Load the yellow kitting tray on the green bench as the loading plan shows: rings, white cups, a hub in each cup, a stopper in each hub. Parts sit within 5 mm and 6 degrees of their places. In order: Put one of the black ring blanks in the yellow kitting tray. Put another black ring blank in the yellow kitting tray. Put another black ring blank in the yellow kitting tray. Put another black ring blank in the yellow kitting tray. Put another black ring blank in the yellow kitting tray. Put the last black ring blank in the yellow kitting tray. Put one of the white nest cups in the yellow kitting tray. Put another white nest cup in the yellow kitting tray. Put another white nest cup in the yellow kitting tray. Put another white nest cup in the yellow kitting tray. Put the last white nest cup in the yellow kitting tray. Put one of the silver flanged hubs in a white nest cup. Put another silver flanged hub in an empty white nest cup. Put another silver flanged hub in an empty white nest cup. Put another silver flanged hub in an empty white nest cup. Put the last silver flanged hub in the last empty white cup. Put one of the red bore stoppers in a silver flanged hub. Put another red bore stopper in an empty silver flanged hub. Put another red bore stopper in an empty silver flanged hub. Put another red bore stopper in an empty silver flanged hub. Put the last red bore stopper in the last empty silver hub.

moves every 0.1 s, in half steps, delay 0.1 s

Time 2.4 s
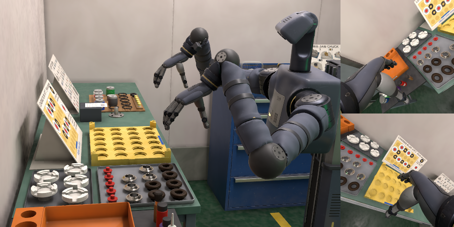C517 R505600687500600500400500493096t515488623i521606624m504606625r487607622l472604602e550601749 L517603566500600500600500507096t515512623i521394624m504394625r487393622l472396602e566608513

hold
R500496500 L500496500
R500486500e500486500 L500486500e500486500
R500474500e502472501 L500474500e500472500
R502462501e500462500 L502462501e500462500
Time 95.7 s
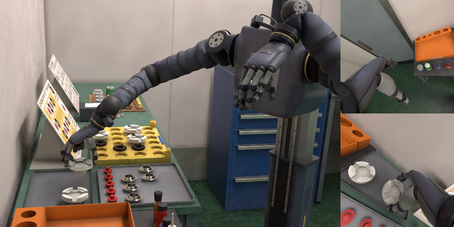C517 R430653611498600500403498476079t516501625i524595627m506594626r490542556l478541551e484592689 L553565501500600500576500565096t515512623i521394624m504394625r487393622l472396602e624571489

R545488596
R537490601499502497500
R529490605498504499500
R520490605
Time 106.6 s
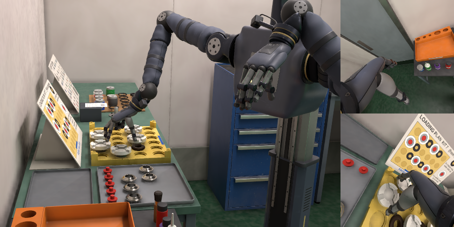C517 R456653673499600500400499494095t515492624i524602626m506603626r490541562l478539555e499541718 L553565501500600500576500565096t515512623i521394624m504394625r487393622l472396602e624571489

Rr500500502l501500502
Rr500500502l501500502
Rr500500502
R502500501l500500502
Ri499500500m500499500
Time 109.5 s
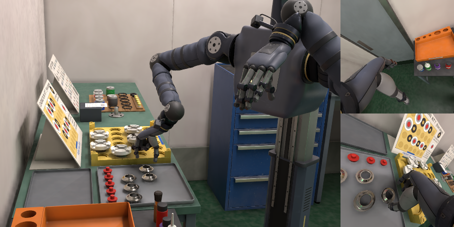C517 R483663646500600500410500543041t515508625i515584626m506543573r490540565l479539559e494584708 L553565501500600500576500565096t515512623i521394624m504394625r487393622l472396602e624571489

hold
hold
R499520502
R499540502
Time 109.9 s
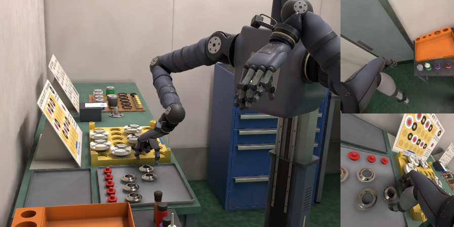C517 R484664645500600500410500544043t515507625i515586626m506543574r490540566l478539560e494586707 L553565501500600500576500565096t515512623i521394624m504394625r487393622l472396602e624571489

R500540500
R500530500t500502500i500498500
R500518500t500510500i500490500
R500508500
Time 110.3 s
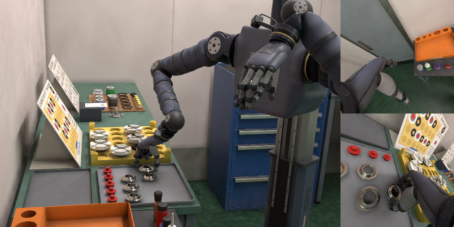C517 R484672646500600500410500544042t515508625i515586626m506543574r490540566l478539560e495590706 L553565501500600500576500565096t515512623i521394624m504394625r487393622l472396602e624571489

Rt500509500i500490500
Rt500500499i500498499
Rt501504499i501494499m500500498r500500498l501500498
Rt501506499i501493499m500500497r500500497
Rt501510499i501491499m500500497r500500497l501500497
R500496500t500510499m500500497r500500497
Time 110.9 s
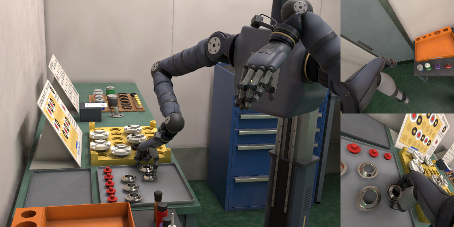C517 R484673646500600500410500544032t515514624i515578625m506543572r490540564l479539558e495591706 L553565501500600500576500565096t515512623i521394624m504394625r487393622l472396602e624571489

R500484500m500500497r500500497l501500497
R499468502i501491499m500500497r500500497
R497454518500502500500m500500497r500500497l500500498
R491444539500506500500m500500497r500501497l500500498
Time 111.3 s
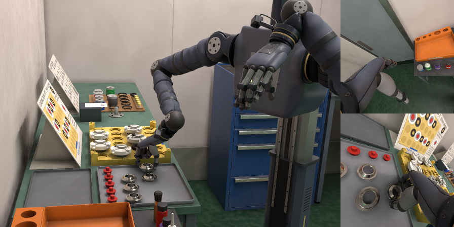C517 R484670646500600500410500544032t515514624i515578625m506543568r490540561l479539555e495589707 L553565501500600500576500565096t515512623i521394624m504394625r487393622l472396602e624571489

R484450565500510500500
R481464585498512499500m500500497r500501498l500501498
R479472593498512499500
R480478598501514498500
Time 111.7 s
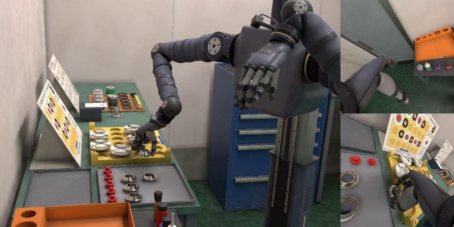C517 R481660659500600500413500550032t515514624i516578625m506544565r490541558l479539553e495570715 L553565501500600500576500565096t515512623i521394624m504394625r487393622l472396602e624571489

R480482598501514498500i500491499m500501499r499501499l500501499
R478484597500514500500
R478486597502514501500
R478488597502514501500t501509499m500501500r500502499l500501500
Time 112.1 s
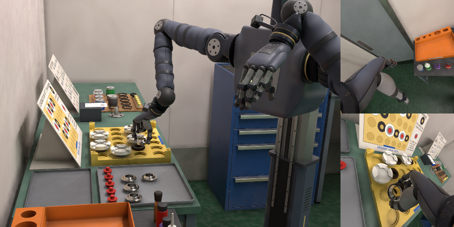C517 R476656680500600499419501558032t515514624i515578625m506544563r490542556l478541551e497547717 L553565501500600500576500565096t515512623i521394624m504394625r487393622l472396602e624571489

R479492599500514500500e520444499
R479492599500514500500
R477492599500514500500
R477494599500514500500
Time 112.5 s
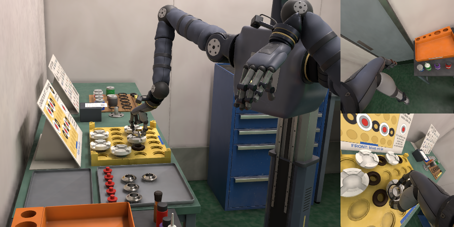C517 R471654702500600499426500567032t515514624i515578625m506545563r490543556l478542551e501534717 L553565501500600500576500565096t515512623i521394624m504394625r487393622l472396602e624571489

R478496597502516501500
R478498597502514501500
R479500593500514500500
R482504586500512500500e507508509
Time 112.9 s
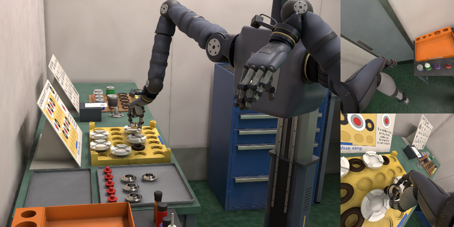C517 R466653724500600500433500575032t515514624i515578625m506545563r490543556l478542551e503529717 L553565501500600500576500565096t515512623i521394624m504394625r487393622l472396602e624571489

R486508568502510501500e504516510
R489512547502508501500
R494508526
hold
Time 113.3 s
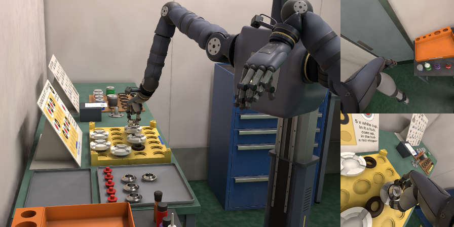C517 R463655739500600500439500580032t515514624i515578625m506545563r490543556l478542551e504532718 L553565501500600500576500565096t515512623i521394624m504394625r487393622l472396602e624571489

hold
hold
hold
hold
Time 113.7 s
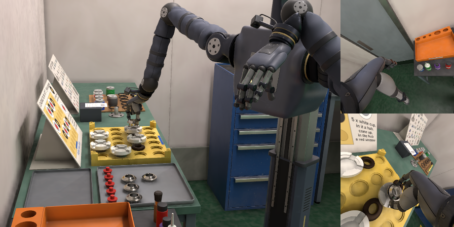C517 R463656740500600500440500580032t515514624i515578625m506545563r490543556l478542551e503532718 L553565501500600500576500565096t515512623i521394624m504394625r487393622l472396602e624571489

R500512500500498500500
R502526501500496500500
R502526501
R500522500
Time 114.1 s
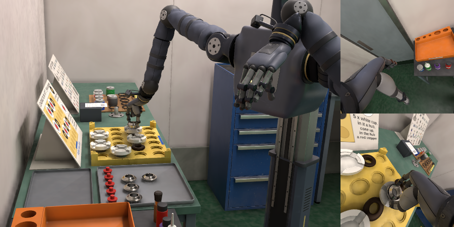C517 R463659740500600500438500579032t515514624i515578625m506545563r490543556l478542551e503535719 L553565501500600500576500565096t515512623i521394624m504394625r487393622l472396602e624571489

R500514500
R500510500t500507499i501493499
Rt500502500i500498500
R500498500t500499500i500501500
